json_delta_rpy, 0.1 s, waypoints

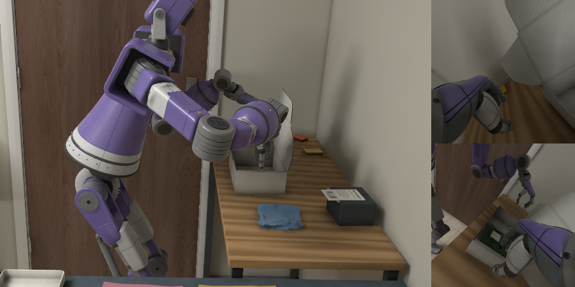R 407 -82 124, 3 1 -100, -4 100 1, 44, tips 15 17 125, 21 76 126, 4 76 125, -12 76 121. L 423 283 127, 20 2 -98, -97 -11 -20, 42, tips 15 -19 125, 21 -75 126, 4 -75 125, -13 -76 121. Base. Camera 222 -1705 748, 2 94 -33, 100 0 6

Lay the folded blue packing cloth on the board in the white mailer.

{"right": {"position": {"x": 7.3, "y": -34.6, "z": -0.3}, "rotation": {"roll": 0.7, "pitch": 1.4, "yaw": 0.6}, "grip": 0.47, "thumb": {"thumb_x": 0.1, "thumb_y": 0.1, "thumb_z": 0.0}, "index": {"index_x": 0.0, "index_y": 0.1, "index_z": 0.0}, "middle": {"middle_x": 0.0, "middle_y": 0.1, "middle_z": 0.0}, "ring": {"ring_x": 0.0, "ring_y": 0.1, "ring_z": 0.0}}, "left": {"position": {"x": 0.6, "y": 0.3, "z": -0.3}, "rotation": {"roll": 0.1, "pitch": 0.0, "yaw": -0.5}, "thumb": {"thumb_x": -0.1, "thumb_y": -0.2, "thumb_z": 0.0}}, "base": {"forward": -0.4, "left": 0.4, "turn_left": 0.0}}
